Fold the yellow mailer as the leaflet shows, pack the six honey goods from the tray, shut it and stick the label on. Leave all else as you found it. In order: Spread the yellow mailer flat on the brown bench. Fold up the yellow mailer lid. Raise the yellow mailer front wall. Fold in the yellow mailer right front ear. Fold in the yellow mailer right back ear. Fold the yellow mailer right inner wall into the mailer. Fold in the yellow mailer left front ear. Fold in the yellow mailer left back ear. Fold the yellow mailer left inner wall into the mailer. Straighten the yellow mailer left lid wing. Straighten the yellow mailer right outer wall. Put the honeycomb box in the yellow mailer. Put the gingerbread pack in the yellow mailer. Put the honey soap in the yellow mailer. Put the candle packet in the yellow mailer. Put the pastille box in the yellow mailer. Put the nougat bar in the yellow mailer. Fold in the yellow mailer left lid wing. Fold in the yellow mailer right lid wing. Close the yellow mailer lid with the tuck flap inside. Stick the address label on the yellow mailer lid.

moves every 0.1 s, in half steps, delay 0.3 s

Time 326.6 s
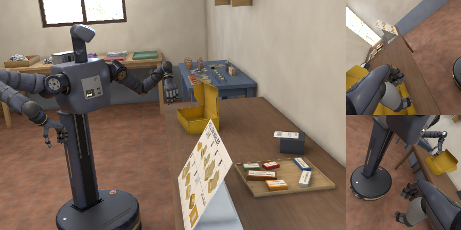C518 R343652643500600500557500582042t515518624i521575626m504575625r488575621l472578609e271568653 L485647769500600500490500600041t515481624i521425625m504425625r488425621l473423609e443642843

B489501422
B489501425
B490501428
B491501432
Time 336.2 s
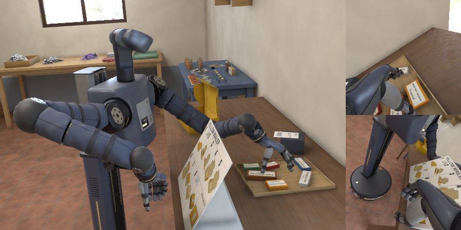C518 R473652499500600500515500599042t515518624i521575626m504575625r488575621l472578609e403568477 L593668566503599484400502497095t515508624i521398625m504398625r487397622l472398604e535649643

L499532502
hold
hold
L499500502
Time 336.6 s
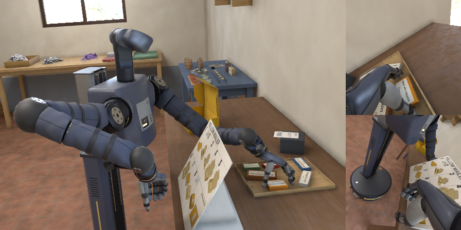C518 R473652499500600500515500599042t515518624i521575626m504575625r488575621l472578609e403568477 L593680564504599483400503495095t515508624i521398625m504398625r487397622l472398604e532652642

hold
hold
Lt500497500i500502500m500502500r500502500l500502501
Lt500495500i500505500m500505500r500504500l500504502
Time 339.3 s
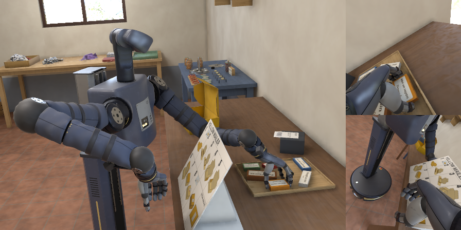C518 R473652499500600500515500599042t515518624i521575626m504575625r488575621l472578609e403568477 L593679564504599483400503495070t516495625i521410625m504410625r487410622l473418611e532652642

L499450566499506502500
L497462588499506502500e506498579
L494472595500506500500e499500589
L493480597500506500500e492502590
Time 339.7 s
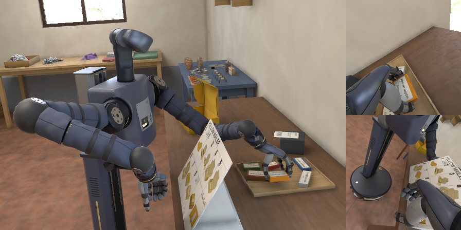C518 R473652499500600500515500599042t515518624i521575626m504575625r488575621l472578609e403568477 L593667572503598483400503497070t516495625i521410625m504410625r487410622l473418611e535650648

L491484596500506500500t499478498r501503500l499496498e486500589
L490486595500506500500
L490488595502506501500
L490490595501506503500
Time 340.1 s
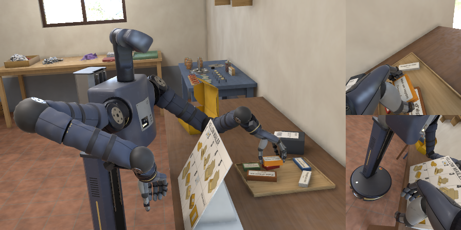C518 R473652499500600500515500599042t515518624i521575626m504575625r488575621l472578609e403568477 L592662590503598482400503501070t516495625i521410625m504410625r487410622l473418611e533650668

L488490594499506502500
L483492594500506500500
L481492595500506500500
L479492594
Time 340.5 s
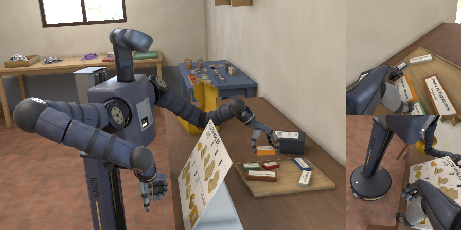C518 R473652499500600500515500599042t515518624i521575626m504575625r488575621l472578609e403568477 L589660610502598482400503506070t515495624i521410625m504410625r488410622l473418611e527649687

L474492594502504501500
L471494592502504501500
L467496591e433438592
L463496586e427430587
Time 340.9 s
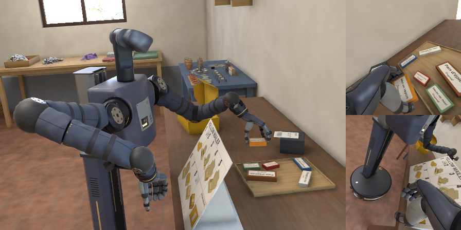C518 R473652499500600500515500599042t515518624i521575626m504575625r488575621l472578609e403568477 L585658631502598482400503509070t515495624i521410625m504410625r488410622l473417611e516643706

L460492578e423456563
L457492575500502500500e416514526
L454498577e409550505
L450502580e405552498
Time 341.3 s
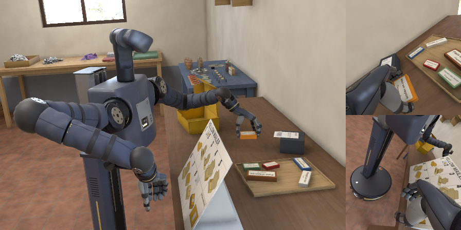C518 R473652499500600500515500599042t515518624i521575626m504575625r488575621l472578609e403568477 L577657650501598483401503511070t515495624i521410625m504410625r488410622l473417611e501631723

L446500583e405540494
L441500580501498503500
L438502577501494503500
L434504572501492503500
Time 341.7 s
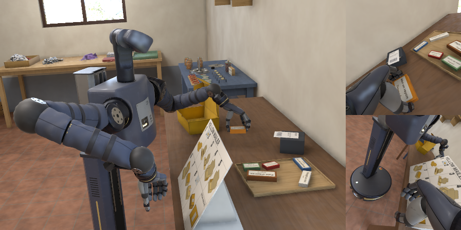C518 R473652499500600500515500599042t515518624i521575626m504575625r488575621l472578609e403568477 L567656666502598482401504512069t515495624i521410625m504410625r488410622l473417611e480641724

L429504568501490503500
L427502564499490502500
L424502565499490502500
L427504569501490503500
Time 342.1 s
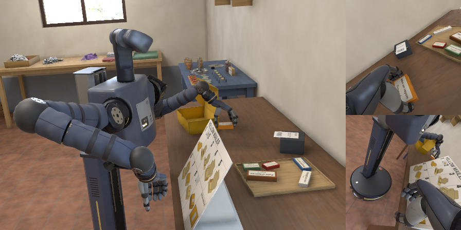C518 R473652499500600500515500599042t515518624i521575626m504575625r488575621l472578609e403568477 L554656683502598482400503508069t515495624i521410625m504410625r488410622l473417611e460647719

L434504572501488503500
L444504579499486502500t501478498i499512500r500503500l499497498
L454502586500484500500
L466502593500484500500
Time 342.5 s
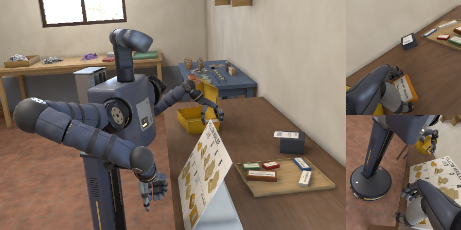C518 R473652499500600500515500599042t515518624i521575626m504575625r488575621l472578609e403568477 L537656699503598483400503499069t515495624i521410625m504410625r488410622l473417611e442650711

L476500595499484502500
L484502597499484502500
L491504596502486501500
L498508597502488501500
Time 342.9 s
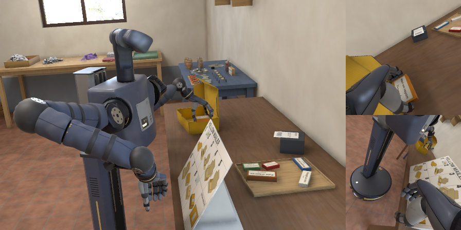C518 R473652499500600500515500599042t515518624i521575626m504575625r488575621l472578609e403568477 L530656716506598483401504489069t515494624i521410625m504410625r488410622l473417611e436649708

L503514595502490501500
L507534577500492500500
L513566546
L515580520502498501500
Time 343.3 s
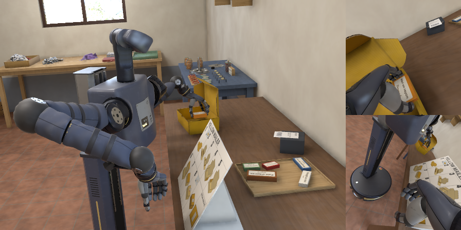C518 R473652499500600500515500599042t515518624i521575626m504575625r488575621l472578609e403568477 L528657737506598483402503479069t515494624i521410625m504410625r488410622l473417611e439647712

L508574506
L502560501
L501544498
L501530498
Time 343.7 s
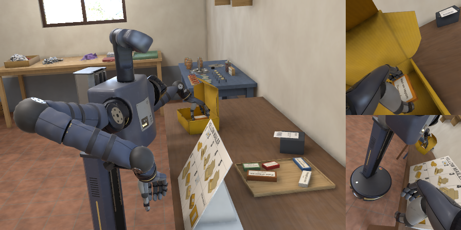C518 R473652499500600500515500599042t515518624i521575626m504575625r488575621l472578609e403568477 L531673746506598483403502476069t515494624i521410625m504410625r488410622l473417611e441650710

L501518498
L500510500
hold
hold
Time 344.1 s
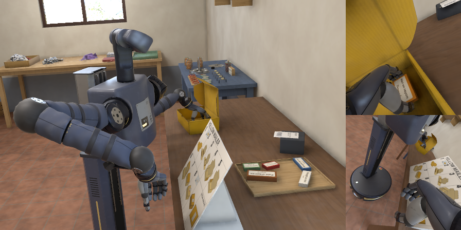C518 R473652499500600500515500599042t515518624i521575626m504575625r488575621l472578609e403568477 L531680746507598484403502476069t515494624i521410625m504410625r488410622l473417611e441653707

Lt500484499i500509500m501506499l500501500
Lt500495500i500503500m500502500r500501500l500499500
Lt500501500i500499500m500499500r500499500
Lt500502500i500497500m500497500r500497500l499495499
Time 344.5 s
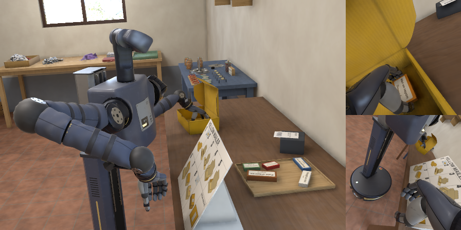C518 R473652499500600500515500599042t515518624i521575626m504575625r488575621l472578609e403568477 L531681746507598484403503476070t515495624i521410625m504410625r488410621l473419611e441653707

Lt500502500i500496500m500496500r500496500l500496499
Lt500503500i500496500m500496500r500495500l500496499
Lt500508500i500494500m500494500r500494500l500490497
Lt500507500i500496500m500496500l500491497
Lt500504500l500491497
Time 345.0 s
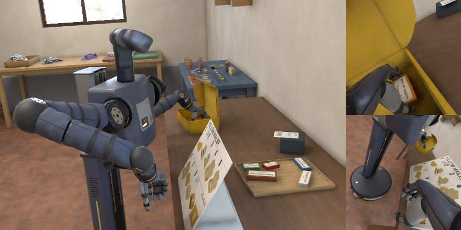C518 R473652499500600500515500599042t515518624i521575626m504575625r488575621l472578609e403568477 L531681746507598484403503476076t515498624i521407625m504407625r488407622l473414610e441653707

Ll499494497
hold
hold
L500498500
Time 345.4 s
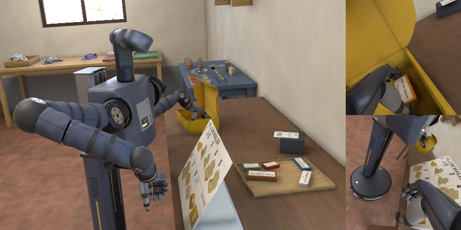C518 R473652499500600500515500599042t515518624i521575626m504575625r488575621l472578609e403568477 L531681746507598484403503476087t515505624i521402625m504402625r488402622l473405607e441653707

L498488499
L498472499
L498454499
L497440496
L489424490
L484416479502502501500
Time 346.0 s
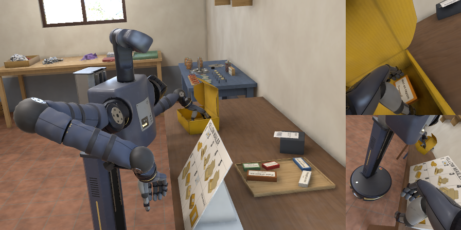C518 R473652499500600500515500599042t515518624i521575626m504575625r488575621l472578609e403568477 L530677746507598484403503476087t515505624i521402625m504402625r488402622l473405607e440651709

L487438449510506503500
L494470421519512507500
L502490405521516508500
L509496400519518507500
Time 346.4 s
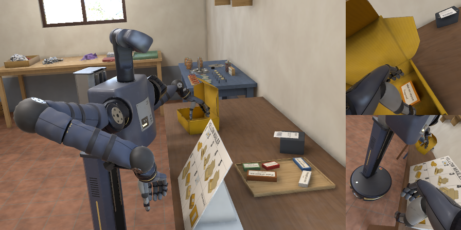C518 R473652499500600499515501599042t515518624i521575626m504575625r488575621l472578609e403568477 L528660743506599486403503477087t515505624i521402625m504402625r488402622l473405607e438647711

L518500400512520503500
L528500405504524502500
L537500409500526500500
L544500410498528499500
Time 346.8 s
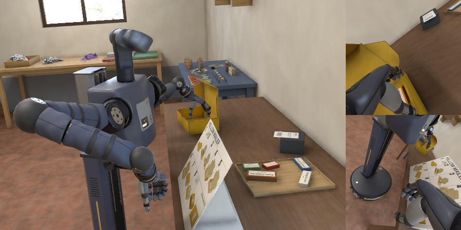C518 R473652499500600500515500599042t515518624i521575626m504575625r488575621l472578609e403568477 L529658723501600500401501489087t515505624i521402625m504402625r488402622l473405607e435647710

L546498414497532501500
L548498419497534501500
L551500422498534499500
L554500426498536499500
